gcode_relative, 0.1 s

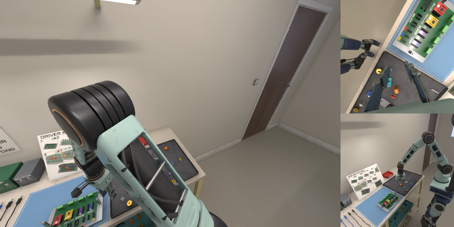R 397 252 98, 1 0 -100, 69 72 1, 48. Base. Camera 1 95 742, 78 -38 -51, -44 -90 0

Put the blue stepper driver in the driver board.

G91 G1 X-2.3 Y-19.5 Z-0.7 A0.1 B0.2 C4.0 S48.5
